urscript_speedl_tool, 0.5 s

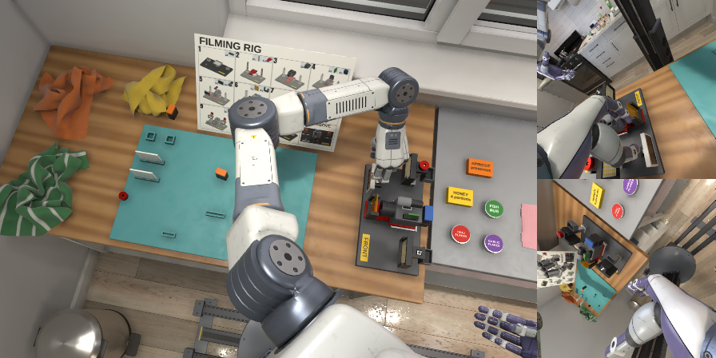R 456 861 -13, -94 -4 33, 4 97 24, 96, tips 15 -12 123, 21 106 124, 4 106 125, -13 107 122, -28 104 102. L 266 959 354, 1 100 0, -7 0 100, 37, tips 15 -21 124, 23 -72 125, 7 -73 125, -10 -40 66, -21 -39 59. Base. Camera 1139, 0 95 31, 100 0 0

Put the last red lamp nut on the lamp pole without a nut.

speedl(in_tool([0.000, 0.000, 0.000, 0.00, 0.00, 0.00]), a=5) # right
rq_move(0) # right
set_thumb([0.000, 0.000, 0.000]) # right
set_index([0.000, 0.000, 0.000]) # right
set_middle([0.000, 0.000, 0.000]) # right
set_ring([0.000, 0.000, 0.000]) # right
set_little([0.000, 0.000, 0.000]) # right
speedl(in_tool([0.199, 0.013, 0.018, -0.01, -0.01, -0.72]), a=5) # left
rq_move(157) # left
set_thumb([0.000, 0.000, 0.000]) # left
set_index([0.000, 0.000, 0.000]) # left
set_middle([0.000, 0.000, 0.000]) # left
set_ring([0.000, 0.000, 0.000]) # left
set_little([0.000, 0.000, 0.000]) # left
set_base([0.000, 0.000, 0.000])
